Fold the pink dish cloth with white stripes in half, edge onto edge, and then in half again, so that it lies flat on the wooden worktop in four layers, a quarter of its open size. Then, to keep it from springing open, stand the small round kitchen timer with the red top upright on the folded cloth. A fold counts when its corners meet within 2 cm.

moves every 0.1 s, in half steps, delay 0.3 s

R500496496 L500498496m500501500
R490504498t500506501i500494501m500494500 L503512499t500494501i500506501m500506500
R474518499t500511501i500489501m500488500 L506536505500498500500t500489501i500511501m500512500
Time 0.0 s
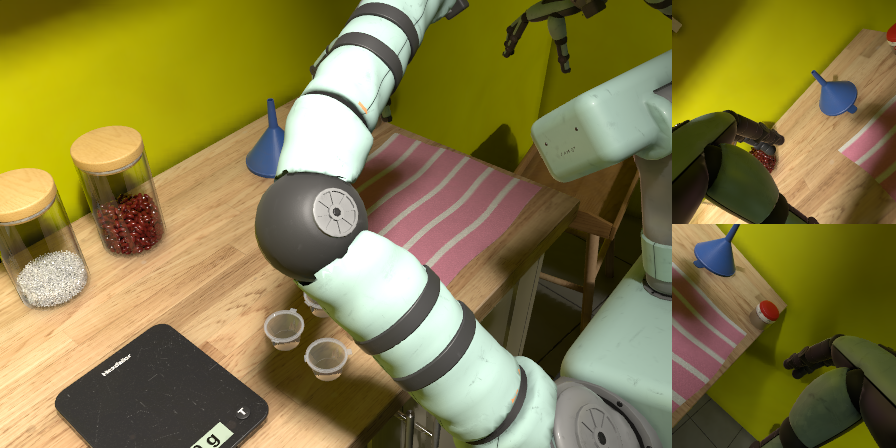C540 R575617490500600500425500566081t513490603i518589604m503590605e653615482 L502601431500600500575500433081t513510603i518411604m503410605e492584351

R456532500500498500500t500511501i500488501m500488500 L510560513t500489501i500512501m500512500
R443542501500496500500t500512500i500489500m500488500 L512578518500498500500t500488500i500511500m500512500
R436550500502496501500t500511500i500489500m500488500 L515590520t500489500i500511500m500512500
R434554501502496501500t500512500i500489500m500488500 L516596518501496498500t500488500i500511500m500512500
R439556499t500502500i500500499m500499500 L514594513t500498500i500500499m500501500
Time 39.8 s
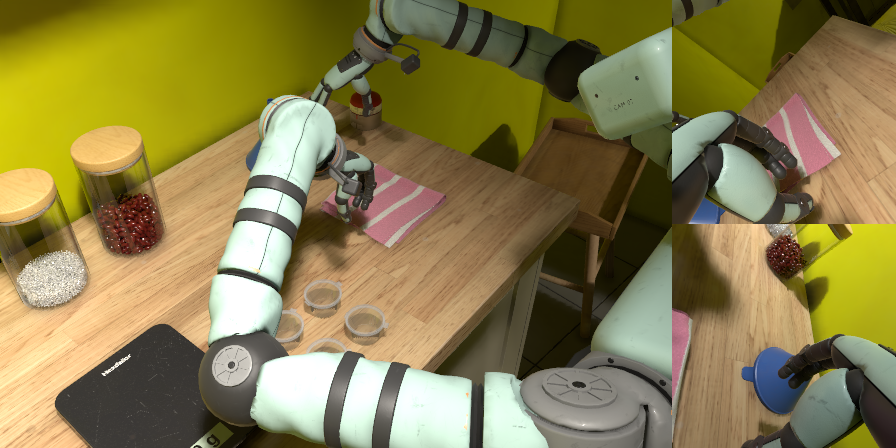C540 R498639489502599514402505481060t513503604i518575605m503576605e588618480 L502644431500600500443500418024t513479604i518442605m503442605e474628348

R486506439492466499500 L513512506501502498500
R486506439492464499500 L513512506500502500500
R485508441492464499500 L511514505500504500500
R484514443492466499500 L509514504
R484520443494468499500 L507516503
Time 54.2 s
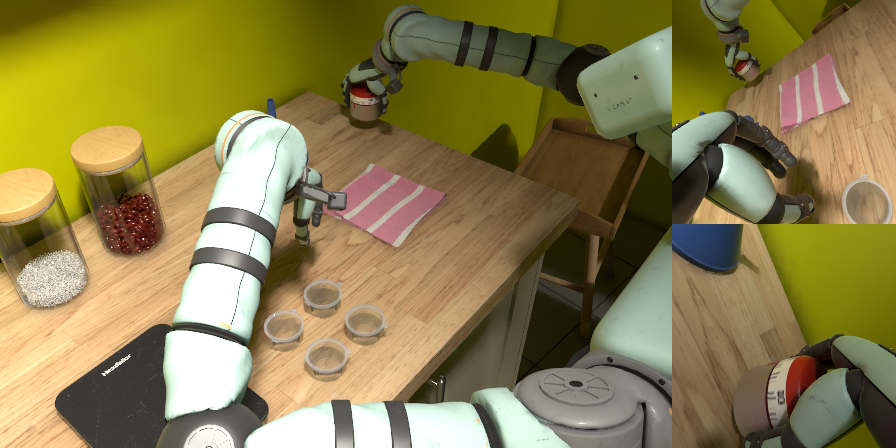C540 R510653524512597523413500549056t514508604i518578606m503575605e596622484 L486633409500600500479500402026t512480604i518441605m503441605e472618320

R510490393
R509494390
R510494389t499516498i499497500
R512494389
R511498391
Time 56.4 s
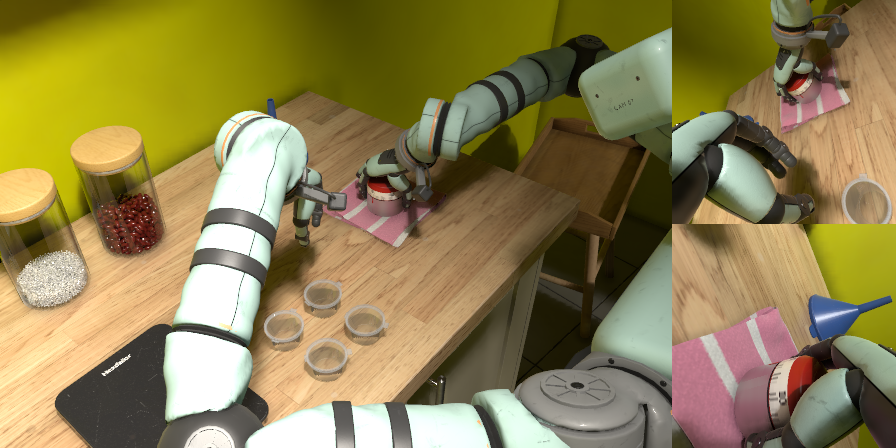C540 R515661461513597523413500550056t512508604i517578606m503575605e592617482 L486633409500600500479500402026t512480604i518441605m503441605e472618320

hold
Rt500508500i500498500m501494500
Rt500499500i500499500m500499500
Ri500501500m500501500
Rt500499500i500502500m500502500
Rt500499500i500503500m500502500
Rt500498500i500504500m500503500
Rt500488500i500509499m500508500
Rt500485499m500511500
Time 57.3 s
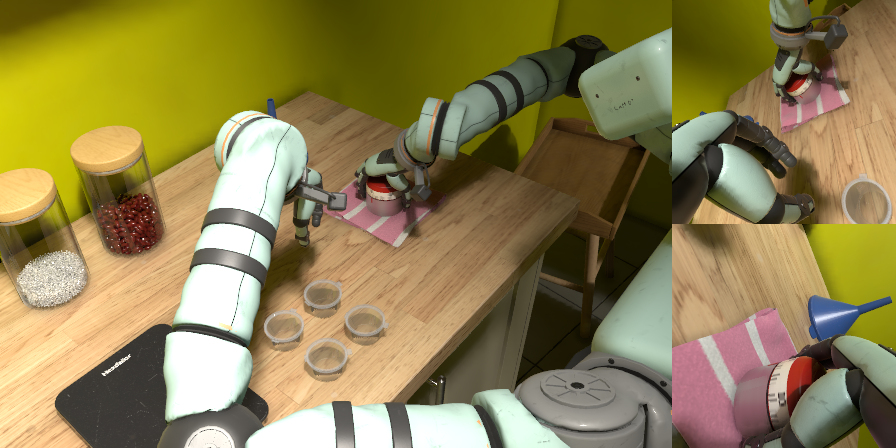C540 R515661461513597523413500550060t512506604i518579606m503577605e592617482 L486633409500600500479500402026t512480604i518441605m503441605e472618320

Ri500505499
Ri500502499
hold
hold
hold
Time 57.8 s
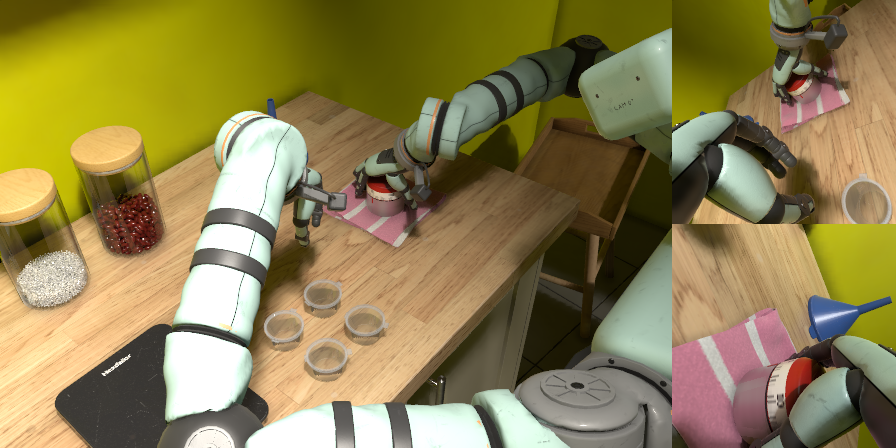C540 R515661461513597523413500550081t512492604i518589604m503588606e592617482 L486633409500600500479500402026t512480604i518441605m503441605e472618320

hold
Ri500504499
hold
Ri500504499
Ri500501500
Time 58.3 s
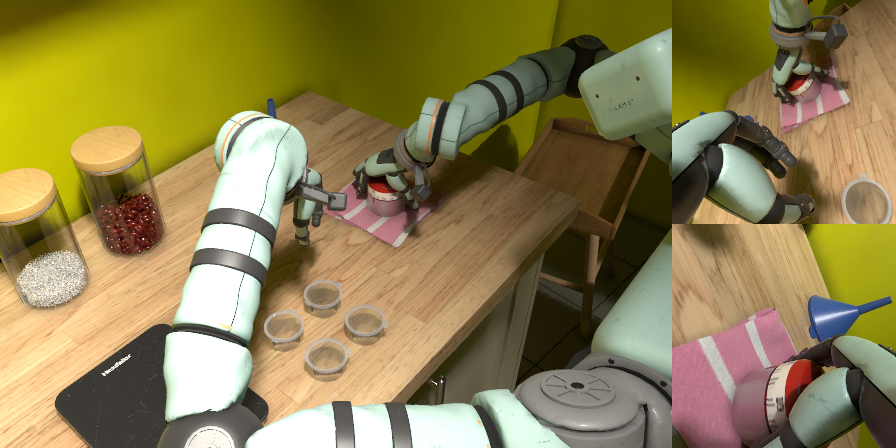C540 R515661461513597523413500550081t512490603i518587605m503589605e592617482 L486633409500600500479500402026t512480604i518441605m503441605e472618320

R503496499i500499501
hold
R502484496
R499466493
R495446487
R493428482
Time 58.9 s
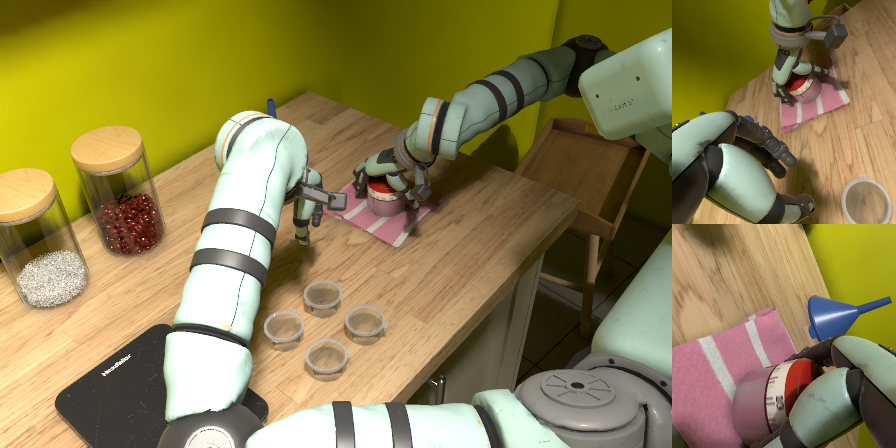C540 R515661461513597523413500550081t512490603i518589604m503589605e592617482 L486633409500600500479500402026t512480604i518441605m503441605e472618320

R501414487
R516408498
R538422519
R565450542
R580470557
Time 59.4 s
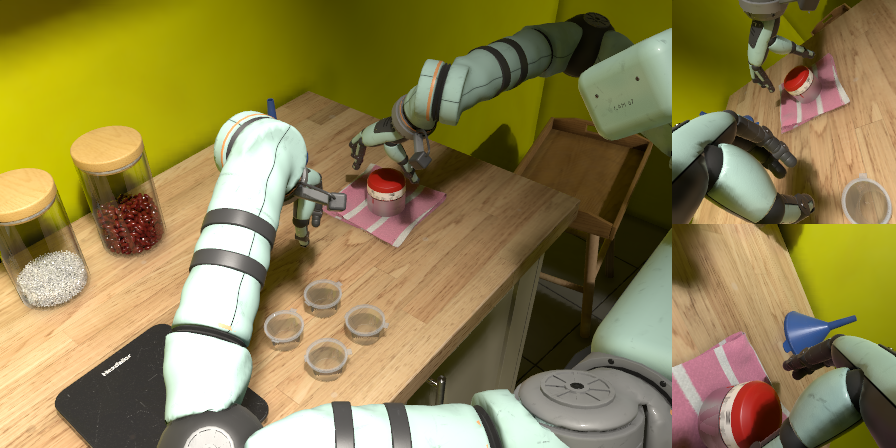C540 R514643458513597523413500550081t512490603i518587605m503589605e590607479 L486633409500600500479500402026t512480604i518441605m503441605e472618320

R583478563
R582480561
R578482556
R568482550
R556486542
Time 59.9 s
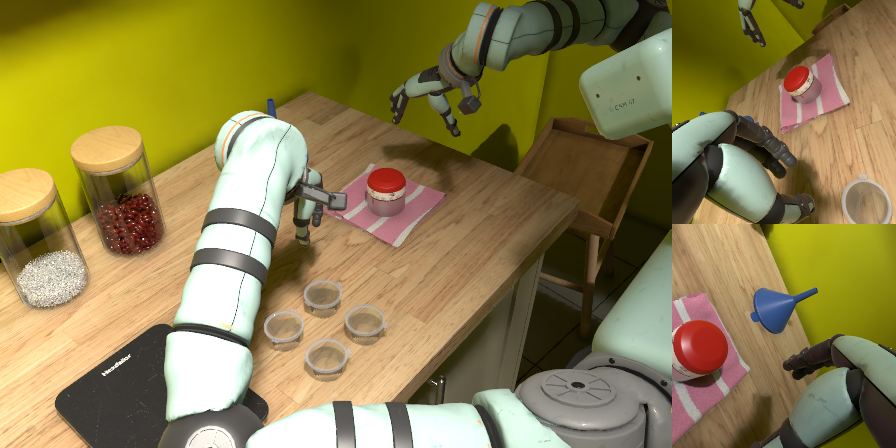C540 R532632471512597523413499550081t512490603i518587605m503589605e610601484 L486633409500600500479500402026t512480604i518441605m503441605e472618320

R538490528
hold
R504496502
hold
hold
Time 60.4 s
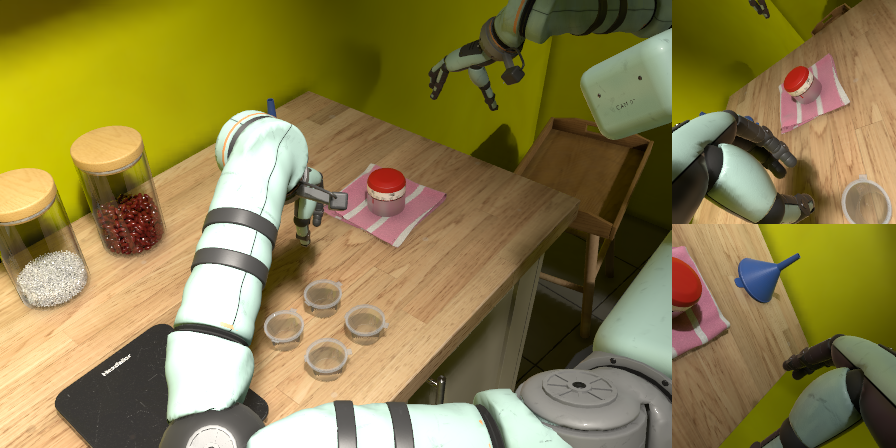C540 R547629482512597523413499550081t512490603i518587605m503589605e630602486 L486633409500600500479500402026t512480604i518441605m503441605e472618320

hold
hold
R502496496
hold
hold
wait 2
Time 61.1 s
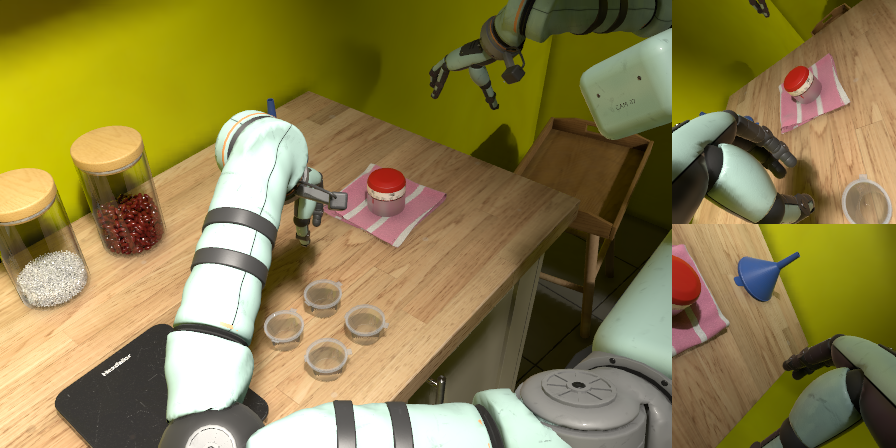C540 R547629482513597523413500550081t512490603i518587605m503589605e630602486 L486633409500600500479500402026t512480604i518441605m503441605e472618321

hold
hold
hold
hold
hold
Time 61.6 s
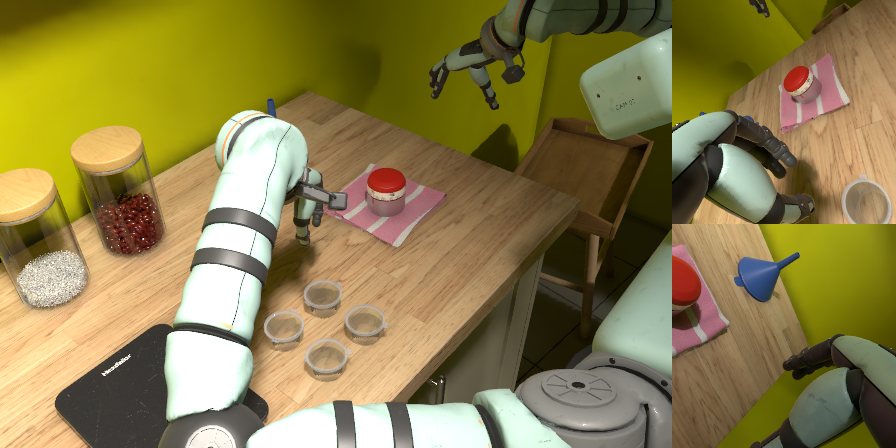C540 R546629482513597523413500550081t512490603i518587605m503589605e630602486 L486633409500600500479500402026t512480604i518441605m503441605e472618320

hold
hold
hold
hold
hold
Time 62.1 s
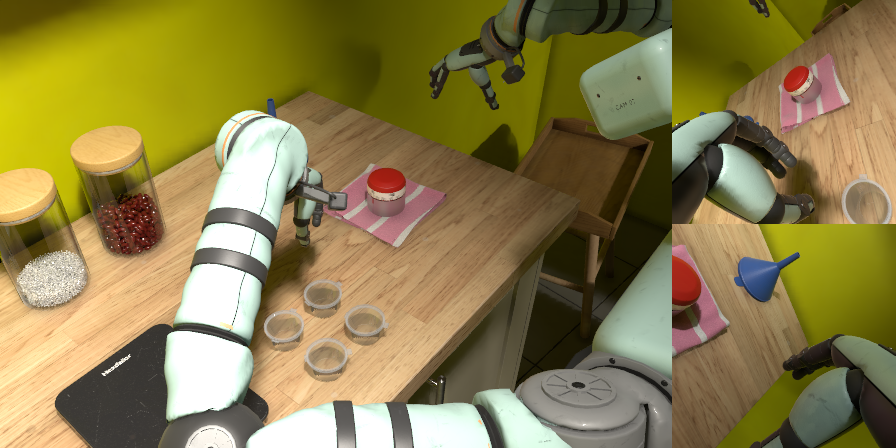C540 R546629482513597523413500550081t512490603i518587605m503589605e630602486 L486633409500600500479500402026t512480604i518441605m503441605e472618320

done
